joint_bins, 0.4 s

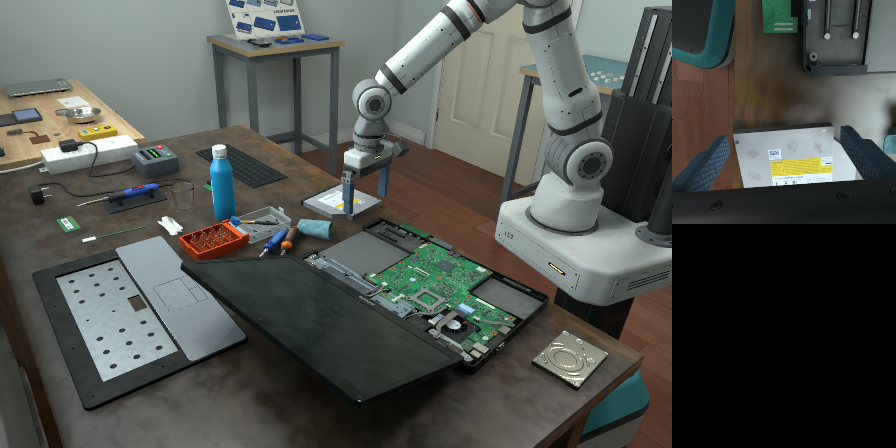R joints 17 21 112 0 46 -131, 514 -142 33, 0 0 -100, 91 41 0, 110. Torso joints 305. Base. Camera 1002 771 546, -36 -79 -49, -91 40 2

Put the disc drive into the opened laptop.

128 129 129 128 126 128 255 128 128 128 128
